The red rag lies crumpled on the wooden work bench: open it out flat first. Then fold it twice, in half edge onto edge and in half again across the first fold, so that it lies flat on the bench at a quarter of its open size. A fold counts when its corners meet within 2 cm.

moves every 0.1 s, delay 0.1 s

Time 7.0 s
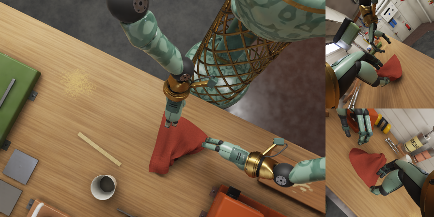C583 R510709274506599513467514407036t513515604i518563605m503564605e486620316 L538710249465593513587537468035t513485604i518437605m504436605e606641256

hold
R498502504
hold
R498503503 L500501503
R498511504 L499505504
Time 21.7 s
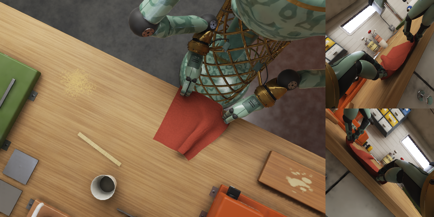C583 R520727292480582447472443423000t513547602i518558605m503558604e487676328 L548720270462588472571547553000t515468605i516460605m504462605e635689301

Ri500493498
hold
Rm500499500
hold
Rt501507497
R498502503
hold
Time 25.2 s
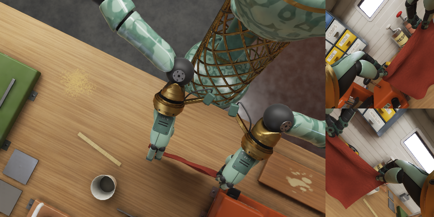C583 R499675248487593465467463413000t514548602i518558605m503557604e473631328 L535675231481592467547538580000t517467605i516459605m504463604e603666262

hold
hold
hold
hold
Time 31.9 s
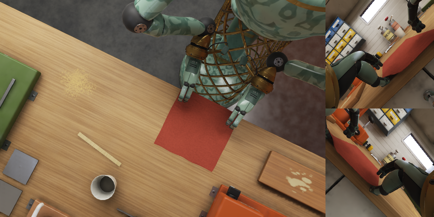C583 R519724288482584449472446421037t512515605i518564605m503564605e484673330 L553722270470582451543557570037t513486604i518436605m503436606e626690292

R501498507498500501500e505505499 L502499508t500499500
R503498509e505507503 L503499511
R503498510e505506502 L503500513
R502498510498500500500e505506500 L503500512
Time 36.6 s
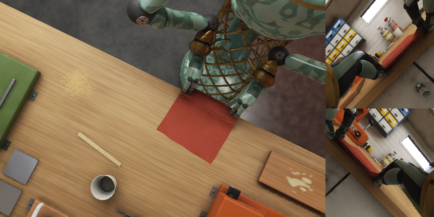C583 R521726291480582446472443423000t512535606i518544606m503542607e485679337 L555725275469582451543558569000t512467606i517456606m504458607e627691294

hold
R495490496504500498500 L496491497504499497500e508494492
R492478490509501497500 L493479491508499495500
R489472485512501496500 L489472485510499493500
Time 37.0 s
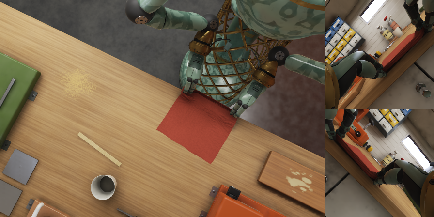C583 R520722290482585450471447420000t512535606i519544606m505542607e482674336 L555722274472585454544553572000t512467606i517456606m505458607e627690293

R487472481514500495500 L487471482512499492500
R485477476515500494500 L485475477513499492500
R483483472515501494500e493470483 L484482473514499491500e485486470
R482490469516501494500e498475481 L483490470515499491500e484484472
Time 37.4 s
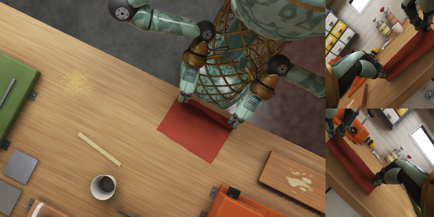C583 R515712280488595471467468411000t512536606i519544606m505543607e474660333 L549711264484594471547533582000t512467606i517456606m505458607e617687282

R482498468516501493500 L483498468515499491500e484483474
R482507468514501494500 L483506468514499492500e486484478
R483513470512501495500 L484513470512499493500e487486484
R486517476508501496500 L487517476508499496500
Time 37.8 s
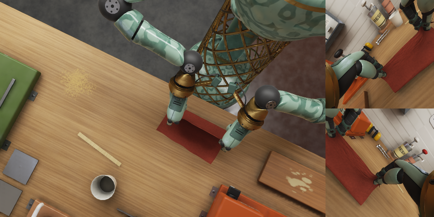C583 R508712265497600494464493407000t512536606i519544606m505543607e475653327 L543711249496600493549508587000t512467606i517456606m505458607e607682274

R489517482504501497500 L491517482505499498500
R493512492502500499500 L496512492
L499505500
R498502504 L500502503
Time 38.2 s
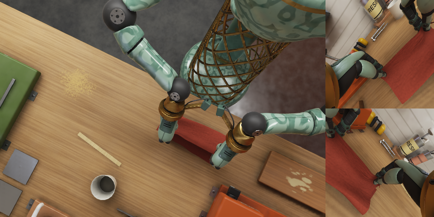C583 R505717258500600500464501407000t512536606i519544606m505543608e477654324 L539717242499600500549500587000t512467606i517456606m505458607e605680272

hold
hold
hold
hold
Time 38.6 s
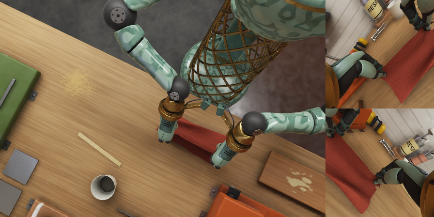C583 R505717258500600500464500407000t512536606i519544606m505543608e477654324 L539717243499600500549501587000t512467606i517456606m505458607e605680272

hold
R501494510499503501500 L501496508499503500500
R502486516498506501500 L502491513498506500500
R503482520498507501500 L503490515497506501500
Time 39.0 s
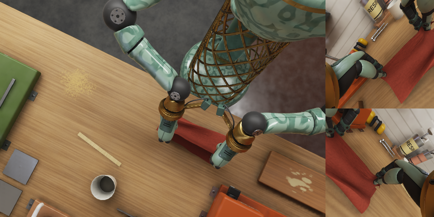C583 R506715260499600499461499408000t512536606i519544606m505543608e476653325 L540715244499600499551502586000t512467606i517456606m505458607e606680272

R504482521498506502500 L504491516497506502500
R506485522497505502500 L505492516497505502500e516500500
R508489522496504502500 L506493516497504501500e516501501
R509494522496502503500 L507495516497503501500e517500502
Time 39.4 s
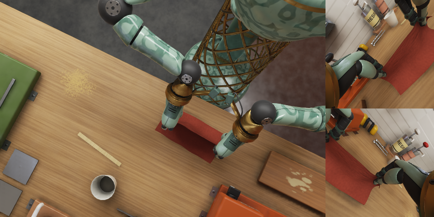C583 R508707268497600494453494412000t513536606i520544606m505543608e474651327 L542711250495600494558508581000t512467606i517456606m505458607e611681273

R510498522496500503500 L508497515496501502500
R510502520496500502500 L508500515496500502500
R509507518496500502500 L507503514497500502500
R507510515497499503500e511515488 L506505512497500502500
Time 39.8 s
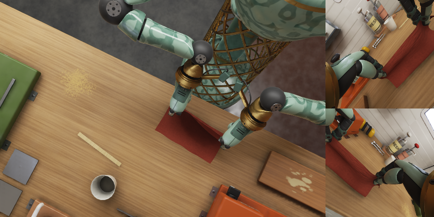C583 R513706276493599488452486413000t513536606i520544606m505543608e475654327 L545709256491599489559514580000t512467606i517456606m505458607e615683276

R505512513497499502500 L506506511497500502500
R505513512497500502500 L505506510497500502500
R504512511497500502500 L503506509497500501500
R501508507 L501505507498500501500
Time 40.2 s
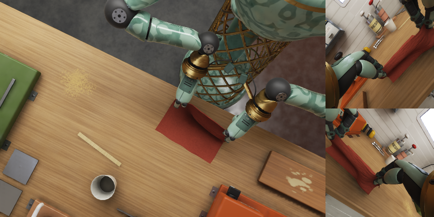C583 R516711281490598483453480414000t513536606i520544606m505543607e477660327 L548711259488598484558520579000t512467606i517457606m505458607e619685279

L500503504499500500500
hold
hold
hold
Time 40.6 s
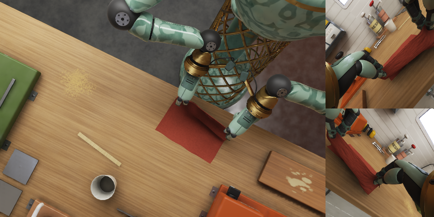C583 R516712281490598482453479414000t513536606i520544606m505543607e477661327 L548712260488598483558521579000t513467606i517457606m505458607e619685279

hold
R499501503
hold
R495499500503500499500 L496498500503500498500
R491496495507499496500 L493494498507499495500
R488495491510498494500 L490493494509499492500e487490486
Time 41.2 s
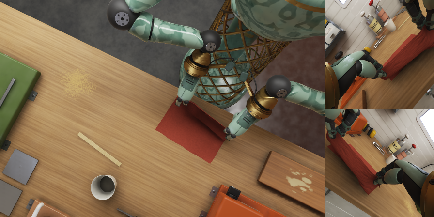C583 R516711281491599486453483413000t513536606i520544606m505543607e476658328 L547711260490599487558517580000t513467606i517457606m505458607e616684277

R486495489511498494500 L487494490510499491500e485489486
R486498487511499494500 L487498488510499492500e487488487
R487503485510500494500 L488503486510500493500e490488488
R488507484509500495500 L489507485509500494500e491490490
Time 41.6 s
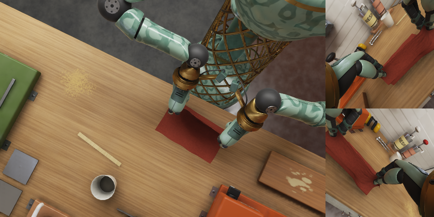C583 R510710275501600503454503411000t513536606i520544606m505543608e474651328 L543709254502600502557497582000t513467606i517457606m505458607e606680272

R488509485509500495500 L490509485508500495500e490491492
R489511487508500495500 L491511487507500495500
R490512488507500496500 L491511489506500495500
R493509493504500498500 L494508494
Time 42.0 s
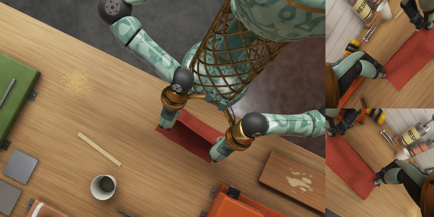C583 R506714267508598516455518413000t513536606i520544606m505543608e475650324 L539713248510598515556482581000t512467606i517457606m505458607e599677270

R496504500 L498504499501500499500
R499501504500500500500
L500500503
R499501503
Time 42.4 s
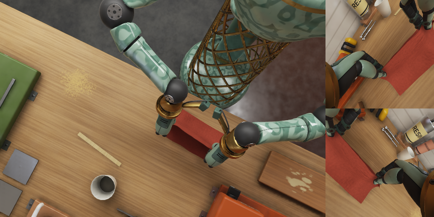C583 R505715266510598519455521413000t513536606i520544606m505543608e476650324 L538715246512598517556479580000t512466606i517457606m505458607e598677270

hold
hold
R497505501 L499505500
R496511498 L497510497
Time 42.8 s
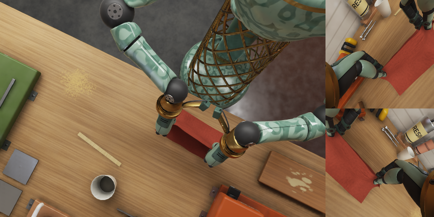C583 R505715266510598519455521413000t513536606i520544606m505543608e476651324 L538715246512598517556479580000t512466606i517457606m505458607e598677270

R495514496 L496513495
R495514496499500501500 L496514495499500500500
R496513498498500501500 L497513497498500501500
R496512500497500501500 L498512499497500502500
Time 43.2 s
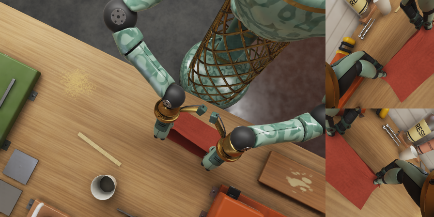C583 R504721263509598518455520413000t513536606i520544606m505543608e478653322 L536721243511598516556480580000t512466606i517457606m505458607e597677271

R497508502 L499509501
R499504503499500501500 L500504502
hold
hold
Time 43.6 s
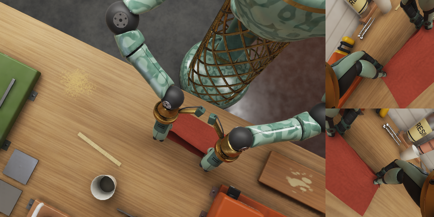C583 R503724262508598516454518413000t513536606i520544606m505543608e478655322 L535723242510599514556483581000t512467606i517457606m505458607e597678271

hold
R499500503t501513495i497490496m499495496 Lt501486495i500508497m499506496
Rt500493501i499508501m498512500 Lt501499498i501497500m499496498
R499500503t500474501i500524501m499528499 Lt500512499i501486500m499486499
Rt501471500i499527500m500530500 Lt500516499i500484499m500483498
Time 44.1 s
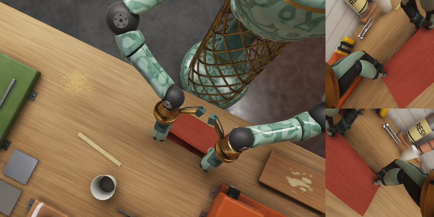C583 R503723262508598516454518413010t512530606i518551607m503553607e478655322 L535723242510599514556483581002t513468605i518453606m504453606e597678271

Rt501475498m501519498 Lt500516499i500485499m500485499
Rt500484498i499513498m500511498 Lt500509499i500492499m500492499
Rt500492498 Lt500503500i500497500
hold
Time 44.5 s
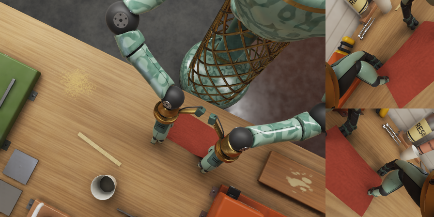C583 R503723262508598516454518413057t513505605i518574606m503575606e478654322 L535723242510599514556483581030t513482604i518439605m503439605e597678271

hold
hold
hold
R499500503 L500499503
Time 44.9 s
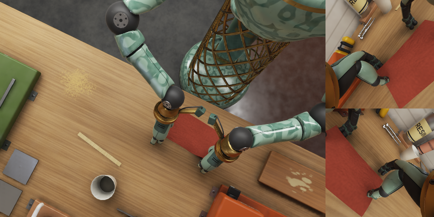C583 R503723262508598516454518413060t513503604i518576606m503576605e478654322 L535723242510599514556483581030t513482604i518439605m503439605e597678271

hold
R499500503
R499500503 L500500502
hold
R499499503 L500499503
L500499503
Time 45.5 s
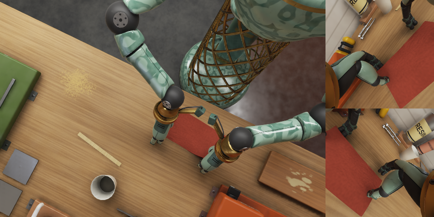C583 R503723262508598516454518413060t513503604i518576606m503576605e478654322 L535723242510599514556483581030t513482604i518439605m503439605e597678271

R500493503e508501489 L500492503e502498497
R501483503e506496490 L501483503e503495495
R504482502499494500500 L509477503498501501500e515491490
R509488501497486500500 L522475504496502502500e531489486
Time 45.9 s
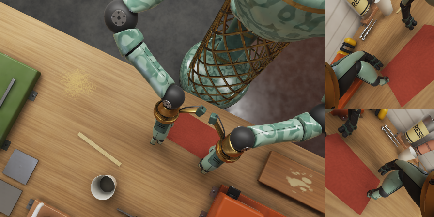C583 R503718262508598516455517412060t513503604i518576606m503576605e477652323 L536717242509599514557483581030t513482604i518439605m503439605e599676269

R515494501496479500500 L536475506495503504500e546491489
R518500501495474500500 L545476506494503505500e558487493
R520502500494471500500 L549477506493503505500e564479497
R521503500494471500500 L549478507493503504500e566470502
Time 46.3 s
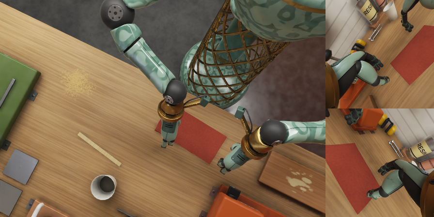C583 R510716261503599511488511401060t513503604i518576606m503576605e476651324 L553706243502600504561495579030t513482604i518439605m503439605e622671267

R520504500495471500500 L542481507494503504500e558467507
R519504500495471500500 L530485506496502503500e546470510
R516503501495475500500 L517492505498501501500e528478508
R512502502496481500500 L505498504
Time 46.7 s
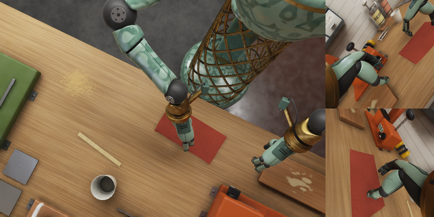C583 R520717259500600503531503405060t513503604i518576606m503576605e477651322 L569698244496600496563506577030t513482604i518439605m503439605e640660270

R507502502498489499500
R502502502499496499500
R500501503
hold
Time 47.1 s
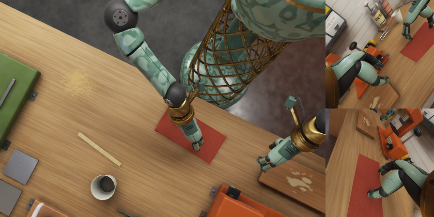C583 R522717259500600500544500410060t513503604i518576606m503576605e477650321 L570698244496600496563506577030t513482604i518439605m503439605e640660270

hold
R500506504
R501514503499500500500
R501517502498500499500
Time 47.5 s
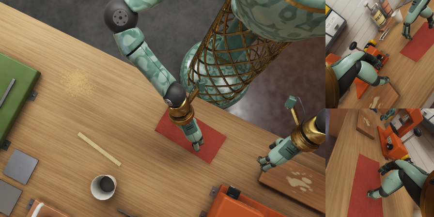C583 R522719259500600500544500410060t513503604i518576606m503576605e478652321 L570698245496600496563506577030t513482604i518439605m503439605e640660270

R501515502
R500513503499500500500
R500511504
R500508504
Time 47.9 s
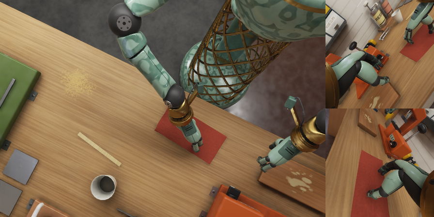C583 R523725258501600498544498410060t513503604i518576606m503576605e479656321 L570698244496600496563506577030t513482604i518439605m503439605e640660270

hold
hold
hold
hold
